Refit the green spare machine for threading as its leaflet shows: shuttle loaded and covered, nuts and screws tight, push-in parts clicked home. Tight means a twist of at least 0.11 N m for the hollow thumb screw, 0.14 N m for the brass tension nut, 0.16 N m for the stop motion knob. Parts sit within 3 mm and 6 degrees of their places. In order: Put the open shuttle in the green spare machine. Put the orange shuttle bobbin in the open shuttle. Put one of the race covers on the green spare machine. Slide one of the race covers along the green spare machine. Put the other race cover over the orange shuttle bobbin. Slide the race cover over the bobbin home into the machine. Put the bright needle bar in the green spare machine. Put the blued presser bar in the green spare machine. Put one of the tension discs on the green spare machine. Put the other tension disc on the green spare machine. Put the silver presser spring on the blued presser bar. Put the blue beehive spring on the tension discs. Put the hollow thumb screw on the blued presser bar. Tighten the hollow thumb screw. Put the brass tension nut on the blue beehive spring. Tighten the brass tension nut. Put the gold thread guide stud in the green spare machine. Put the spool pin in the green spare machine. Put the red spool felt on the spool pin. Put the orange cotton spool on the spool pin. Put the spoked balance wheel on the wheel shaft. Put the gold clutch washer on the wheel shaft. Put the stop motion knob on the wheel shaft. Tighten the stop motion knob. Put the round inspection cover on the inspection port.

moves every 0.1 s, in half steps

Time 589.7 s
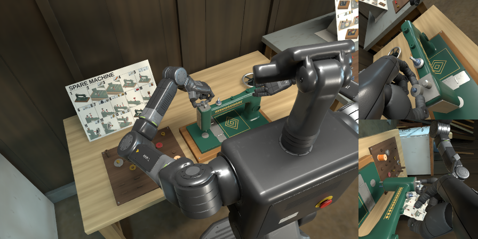C548 R562690449446568549422481440010t515529624i515564625m506543575r490540566l478539559e664677396 L506703449501600500411501455008t518469606i518437607m506455563r490458556l478458550e448675374

L498502498r499499500
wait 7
L498502498500502500500
L498502498500510500500
L498502498500518500500
L498502498500522500500
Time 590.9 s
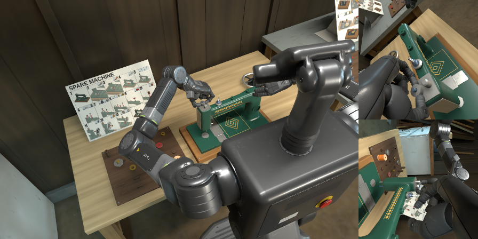C548 R562690449446568549422481440010t515529624i515564625m506543575r490540566l478539559e664677396 L506703449501600500408501461008t518469606i518437607m506455563r490457556l478458550e448675375

L498502498500524500500
L498502496500524500500
L498502496500522500500
L498502496500524502500
L498500498500524502500
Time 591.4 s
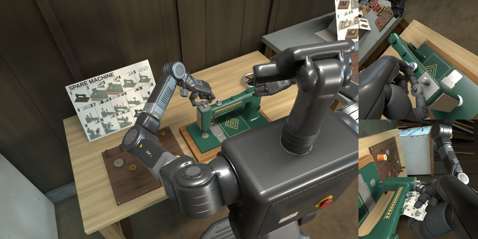C548 R562691449446568549422481440010t515529624i515564625m506543575r490540566l478539559e664677396 L506703449501600500402501482007t519469606i518438607m506455563r490457556l478458550e451673378

L498502498500522500500
L498502498500516500500
L498502496500512500500
L498502496500510500500
L498500498500508500500
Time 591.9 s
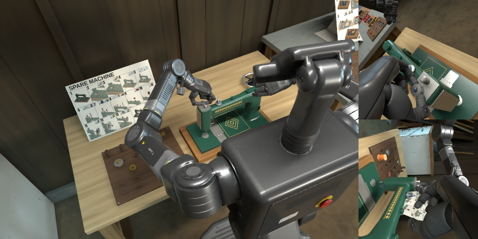C548 R562690449446568549422481440010t515529624i515564625m506543575r490540566l478539559e664677396 L506703449501600500400501494007t520469606i518438607m506455563r490457556l478458550e453672380

L498502498500508502500
L498502498500508502500
L498502496500510500500
L500502496500510500500t497495497
L500502498500508500500
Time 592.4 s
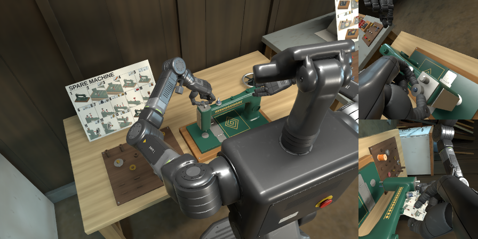C548 R562690449446568549422481440010t515529624i515564625m506543575r490540566l478539559e664677396 L506703449501600500400501501007t520469606i518438607m506455563r490457556l478458550e455671382

L498500496500508500500
L498500496500508500500
L500502498500510502500
L498498498500500500500
hold
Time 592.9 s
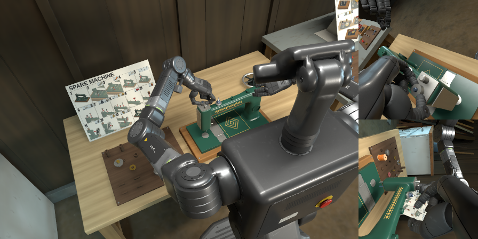C548 R562690449446568549422481440010t515529624i515564625m506543575r490540566l478539559e664677396 L506703449501600499400501505007t519469606i518437607m506455563r490457556l478458550e456670383

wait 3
Lt498496498
Lt499498499i500503499
Lt500501500i500499500
hold
Lt500502500i500498500
Lt500503500i500498500
hold
L500498496t499502500
Li499498500
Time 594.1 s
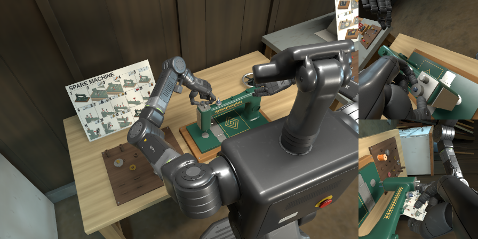C548 R562690449446568549422481440010t515529624i515564625m506543575r490540566l478539559e664677396 L506703449501600499400501504013t519473606i518434607m506455563r490457556l478458550e455670383

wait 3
Li500500501
hold
Li500501501
hold
hold
L500496496i500499500
hold
L500494494m500500501r500500501l500500501
L500492494500498500500m500501505r500501502l500502504
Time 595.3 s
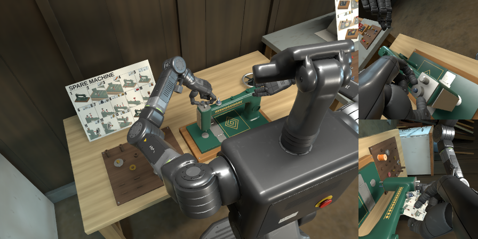C548 R562691449446568549422481440010t515529624i515564625m506543575r490540566l478539559e664677396 L506702448501600500400501504014t518473606i517433608m506455563r490457556l478458551e455670382

L500494494500486500500t499501500m500502507r500502506l501503504
L500496496500472500500m500502508r500501504l500501504
L498498496500464500500m500500506l500500502
L498496498502464500500m500499504r500500502l500500502
L496496498502464500500
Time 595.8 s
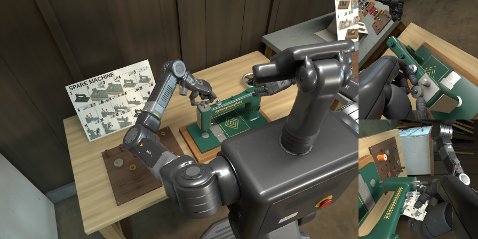C548 R562690449446568549422481440010t515529624i515564625m506543575r490540566l478539559e664677396 L506702448501600500402501481014t518474606i517433608m506457573r490459562l478460556e451673378

L498496498500464500500r500500502l500500502
L498498498500462500500m500500501r500500502
L500498498500466500500r500500502l500500502
L498498496500478500500r500500502
L500498496l501500501
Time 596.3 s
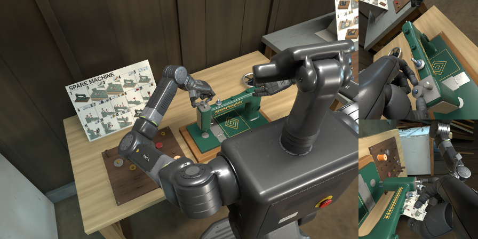C548 R562690449446568549422481440010t515529624i515564625m506543575r490540566l478539559e664677396 L506701448501600500411500454014t518474606i517433608m506457574r490459565l478460558e448675374

Lr500501501l501501501
hold
Lt500497501i500503500
L498498498t500495500i501505500
Li501505500
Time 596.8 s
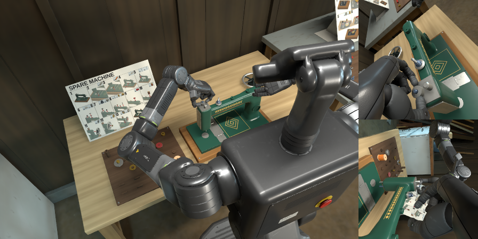C548 R562691449446568549422481440010t515529624i515564625m506543575r490540566l478539559e664677396 L506701448501600500411500453009t518471606i518436608m506457574r490460566l479461559e448675374

Lt500497500i501505500
Lt500501500i500502499
Lt500497498i500505497m500500498r500499498l500499498
Lt500492496i501509495m500500497r500500497l501500497
Lt501490495i502510494m500500497
Lt501489496i502512495m500500497r500500497l501500497
Lt501493497i502508497m500500497r500500497
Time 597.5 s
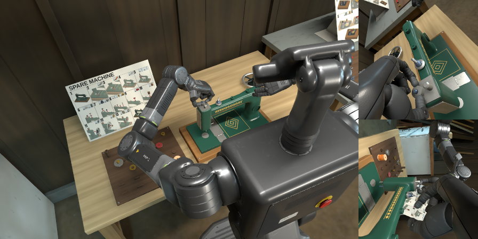C548 R562690449446568549422481440010t515529624i515564625m506543575r490540566l478539559e664677396 L506701448501600500411500454008t518470606i518437608m506456571r490460563l479461557e448675374

L498498498500502500500t500495498i501507498m500500497l500500498
L498500498500506500500m500500497r500499497l500500498
L500500498500508500500m500500497l500500498
L498500498500510500500t500494497m500500497r500499497l500499498
L498500498500510500500t500493497i502508496m500500497
